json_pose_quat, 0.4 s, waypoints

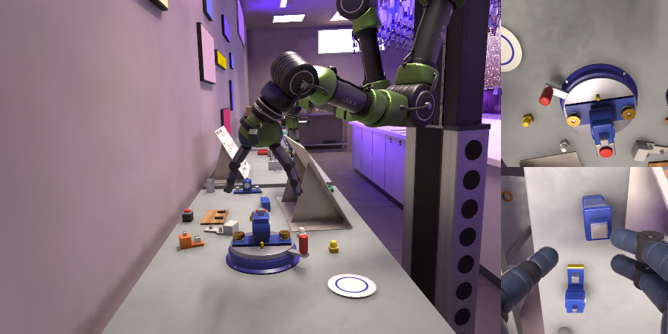R 247 -471 195, 1 0 -100, 14 99 0, 41, tips 0 -30 146, 12 28 146, -12 28 146. L 601 320 233, 0 0 -100, 86 -50 0, 126, tips 0 75 145, 12 -74 147, -12 -74 147. Base. Camera 797 1049 415, -23 -96 -18, -97 24 -4
{"right": {"position": [0.247, -0.471, 0.195], "rotation": [0.003, 0.069, 0.998, -0.001], "gripper": 0.041, "thumb": [0.000, -0.030, 0.146], "index": [0.012, 0.028, 0.146], "middle": [-0.012, 0.028, 0.146]}, "left": {"position": [0.601, 0.320, 0.233], "rotation": [0.001, -0.867, -0.498, 0.001], "gripper": 0.126, "thumb": [0.000, 0.075, 0.145], "index": [0.012, -0.074, 0.147], "middle": [-0.012, -0.074, 0.147]}, "base": [0.000, 0.000, 0.000]}

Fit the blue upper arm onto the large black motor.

{"right": {"position": [0.247, -0.456, 0.155], "rotation": [-0.001, 0.069, 0.998, 0.001], "index": [0.012, 0.028, 0.147]}}
